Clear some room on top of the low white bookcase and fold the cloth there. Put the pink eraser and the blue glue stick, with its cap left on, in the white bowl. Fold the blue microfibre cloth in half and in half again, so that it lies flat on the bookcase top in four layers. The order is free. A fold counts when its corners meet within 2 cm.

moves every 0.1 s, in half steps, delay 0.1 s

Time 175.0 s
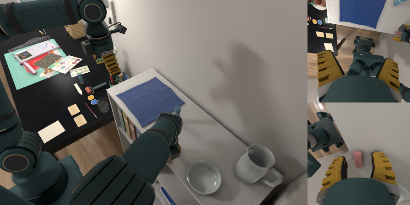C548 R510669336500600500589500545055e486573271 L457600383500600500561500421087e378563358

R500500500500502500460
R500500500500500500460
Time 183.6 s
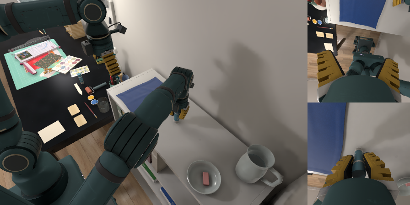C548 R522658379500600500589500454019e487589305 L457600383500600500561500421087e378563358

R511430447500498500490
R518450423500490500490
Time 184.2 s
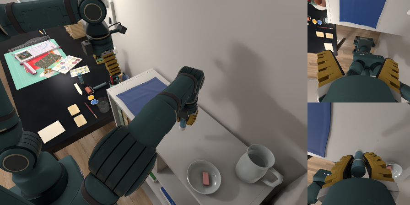C548 R527644359500600501593500463021e487578286 L457600383500600500561500421087e378563358

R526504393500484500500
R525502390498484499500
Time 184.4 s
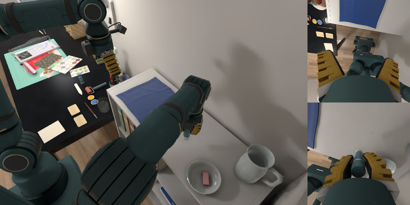C548 R529645348500600501595500469021e486575278 L457600383500600500561500421087e378563358

R525502395497482501500
R523502403499482502500
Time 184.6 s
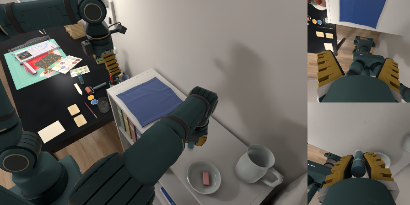C548 R532645336500600500597500475019e485572270 L457600383500600500561500421087e378563358

R521504409500484500500
R515502428500490500500
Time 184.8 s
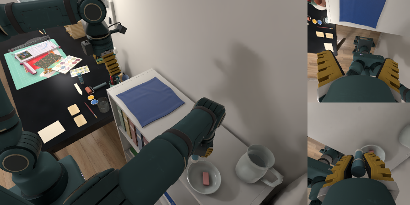C548 R535645326500600500598500481019e484571263 L457600383500600500561500421087e378563358

R512500450498492499500
R507500476
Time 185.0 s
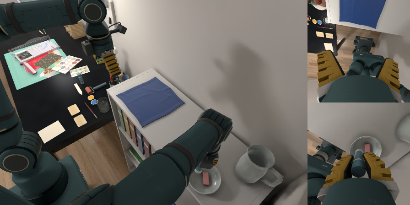C548 R536646318500600501599500485019e483570258 L457600383500600500561500421087e378563358

hold
hold
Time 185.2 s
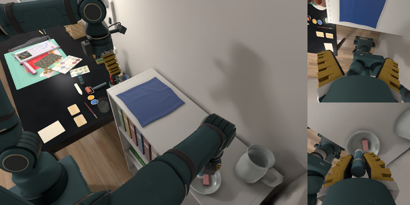C548 R537646315500600500599500487019e482569257 L457600383500600500561500421087e378563358

R500500500
R500502500
R500520500
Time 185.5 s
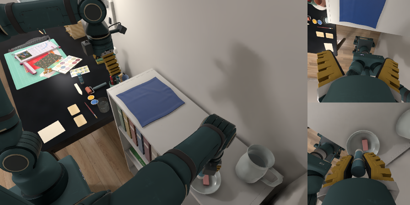C548 R537646315500600500599500487019e482569257 L457600383500600500561500421087e378563358

R500538500
R500544500
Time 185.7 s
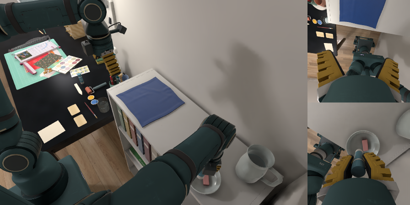C548 R537647315500600500599500487019e482570257 L457600383500600500561500421087e378563358

R499540502
R499534502
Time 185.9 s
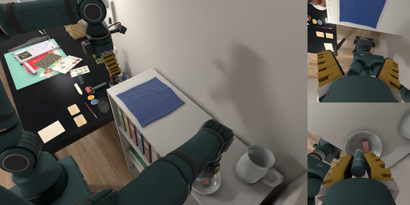C548 R537652315500600500599500487019e484570258 L458600383500600500561500421087e378563358

R498528499502500501528
R500516500
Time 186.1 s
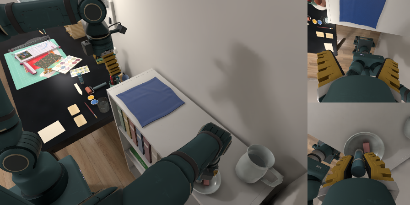C548 R537656315500600500599500487019e485571259 L457600383500600500561500421087e378563358

R500506500
hold
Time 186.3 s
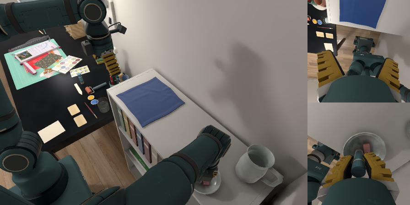C548 R537657315500600500599500487020e485571259 L457600383500600500561500421087e378563358

hold
hold
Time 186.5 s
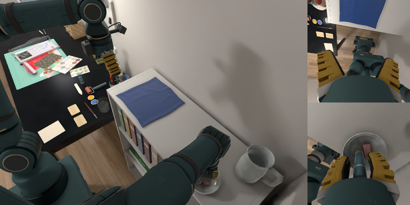C548 R537658315500600500599500487045e486572259 L457600383500600500561500421087e378563358

hold
hold
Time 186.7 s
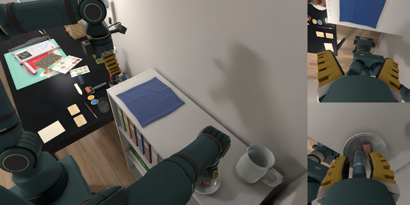C548 R537658315500600500599500487045e486572259 L457600383500600500561500421087e378563358

hold
hold
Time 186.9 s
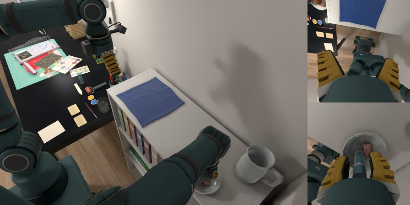C548 R537658315500600500599500487045e486572259 L457600383500600500561500421087e378563358

hold
hold
R500486500 L499510506500508500460
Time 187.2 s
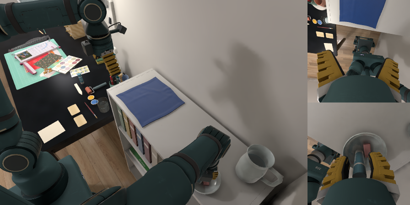C548 R537658315500600500599500487045e486572259 L457600383500600500561500421087e378563358

R500468500 L499520511500516500460
R500448500 L498532520500526500460
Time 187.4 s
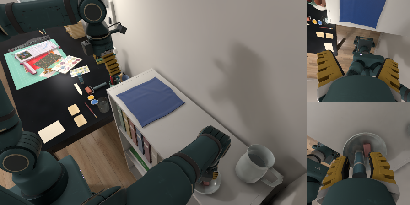C548 R537657315500600500599500487045e485571259 L457600384500600500559500420087e378563358

R499438502 L498538524503532499500
R492436509498496499500 L499542527503536499460
